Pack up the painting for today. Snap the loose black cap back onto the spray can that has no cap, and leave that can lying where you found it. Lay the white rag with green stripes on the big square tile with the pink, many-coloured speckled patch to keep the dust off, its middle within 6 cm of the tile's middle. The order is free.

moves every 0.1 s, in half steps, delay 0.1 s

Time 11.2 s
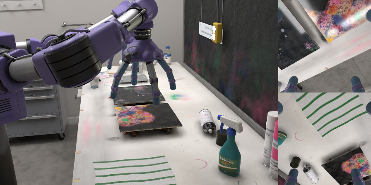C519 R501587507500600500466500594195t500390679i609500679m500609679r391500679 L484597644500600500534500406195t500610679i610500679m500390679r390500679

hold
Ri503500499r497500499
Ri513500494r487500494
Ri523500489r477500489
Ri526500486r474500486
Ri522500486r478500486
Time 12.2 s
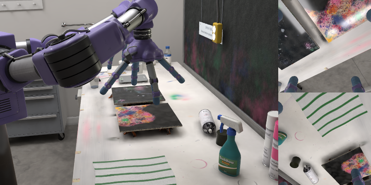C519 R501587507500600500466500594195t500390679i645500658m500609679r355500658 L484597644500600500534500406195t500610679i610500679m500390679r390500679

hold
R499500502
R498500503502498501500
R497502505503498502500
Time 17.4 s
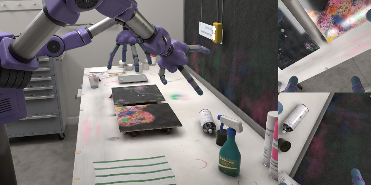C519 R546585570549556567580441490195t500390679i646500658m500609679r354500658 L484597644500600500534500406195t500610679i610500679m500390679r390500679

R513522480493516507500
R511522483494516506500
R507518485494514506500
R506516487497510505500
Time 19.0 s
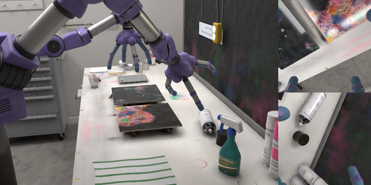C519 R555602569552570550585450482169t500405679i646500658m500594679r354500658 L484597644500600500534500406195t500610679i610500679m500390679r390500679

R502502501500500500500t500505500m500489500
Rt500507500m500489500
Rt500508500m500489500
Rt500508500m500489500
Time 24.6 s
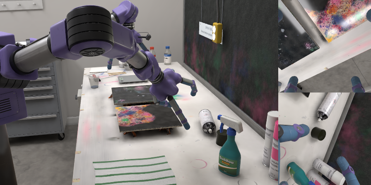C519 R538612552554567551583448479087t500447679i643500660m500553679r357500660 L484597644500600500534500406195t500610679i610500679m500390679r390500679

R490490515503498499500
R490492515502498497500
R491492513
R493494510501498498500
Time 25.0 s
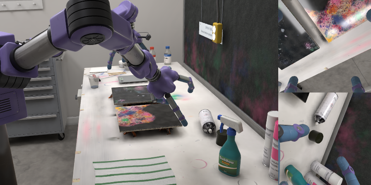C519 R536610555555565553582447479087t500447679i643500660m500553679r357500660 L484597644500600500534500406195t500610679i610500679m500390679r390500679

R495494508
R497496505
R498496503
hold
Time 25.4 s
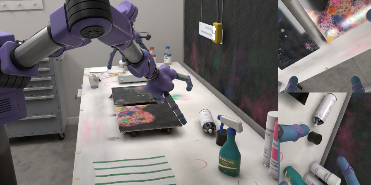C519 R535609556555565553582447480087t500447679i643500660m500553679r357500660 L484597644500600500534500406195t500610679i610500679m500390679r390500679

hold
hold
R500500500501500498500
R502498501
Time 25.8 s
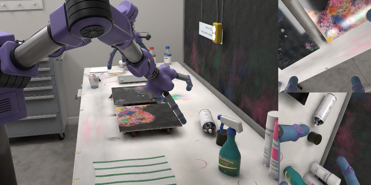C519 R535609557555564553582447480087t500447679i643500660m500553679r357500660 L484597644500600500534500406195t500610679i610500679m500390679r390500679

R506496499501500498500
R513492494501502498500
R519488489502504497500
R523484486503506495500
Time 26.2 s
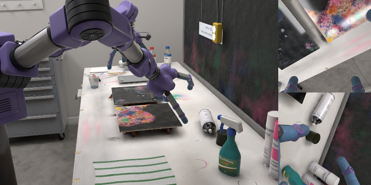C519 R537608556556563553581446478087t500447679i643500660m500553679r357500660 L484597644500600500534500406195t500610679i610500679m500390679r390500679

R529482485504506493500
R534482481507506493500
R534482477506508494500
R534482477504508493500
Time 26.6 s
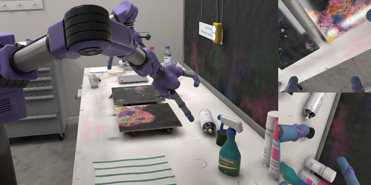C519 R543604552561559553578444473087t500447679i643500660m500553679r357500660 L484597644500600500534500406195t500610679i610500679m500390679r390500679

R534482477504510493500
R535486475506510494500
R533490474506510494500
R530492476503508495500
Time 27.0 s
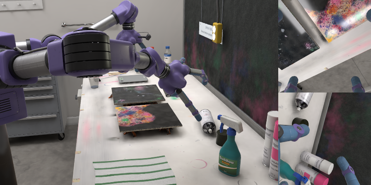C519 R551600547567554551574442466087t500447679i643500660m500553679r357500660 L484597644500600500534500406195t500610679i610500679m500390679r390500679

R525496480502508497500
R524500482504508498500
R520502484504506498500
R515502488503504499500
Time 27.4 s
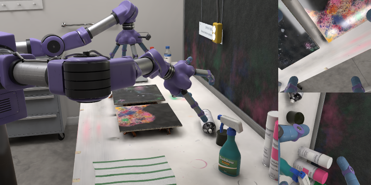C519 R556599543570552548571441461087t500447679i643500660m500553679r357500660 L484597644500600500534500406195t500610679i610500679m500390679r390500679

R513502492503504499500
R509504494
R508504495
R505502496500502500500
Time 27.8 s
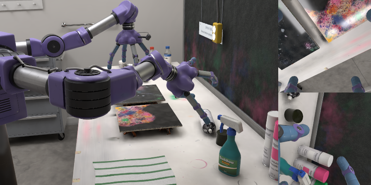C519 R559600541572551548570441458087t500447679i643500660m500553679r357500660 L484597644500600500534500406195t500610679i610500679m500390679r390500679

hold
hold
L511496479491498496500
L523492458480496490500
